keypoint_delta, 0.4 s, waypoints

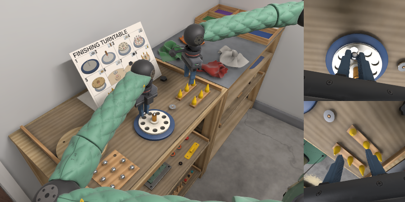R 169 628 857, 0 100 0, -28 0 96, 48. L -34 693 700, 0 100 -1, 76 1 65, 17. Camera 761, 0 67 74, 100 0 0

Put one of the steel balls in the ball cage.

R500499499501500500501500500 L500502499487500490512500511
